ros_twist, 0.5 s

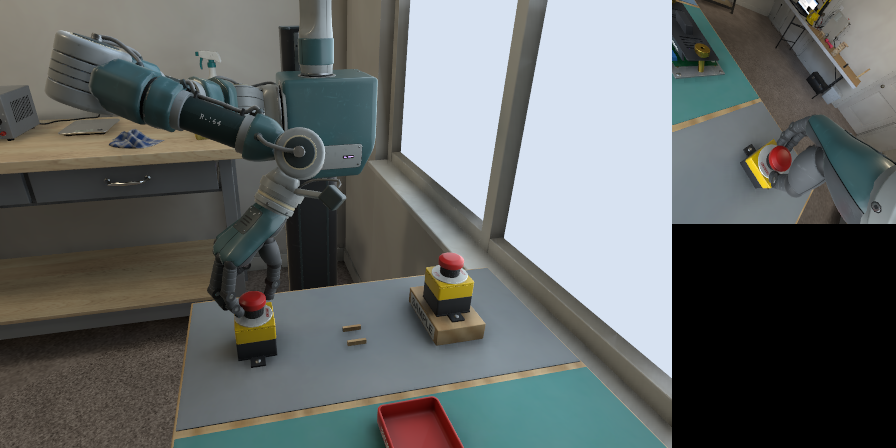R 476 -182 87, -2 0 -100, 42 -91 -1, 37, tips 15 19 124, 24 72 125, 6 71 125, -11 43 56, -22 42 51. Base. Camera 1019 -175 465, -88 19 -44, 22 98 0

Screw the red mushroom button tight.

twist: {linear: {x: -0.003, y: 0.005, z: 0.001}, angular: {x: 0.03, y: -0.01, z: 1.96}}
gripper: {position: 0.048}
thumb: {thumb_x: 0.000, thumb_y: -0.002, thumb_z: 0.000}
index: {index_x: 0.000, index_y: 0.006, index_z: 0.000}
middle: {middle_x: 0.000, middle_y: 0.007, middle_z: 0.000}
ring: {ring_x: 0.001, ring_y: -0.005, ring_z: 0.014}
little: {little_x: -0.001, little_y: -0.003, little_z: 0.013}
cmd_vel: {linear: {x: 0.000, y: 0.000}, angular: {z: 0.000}}
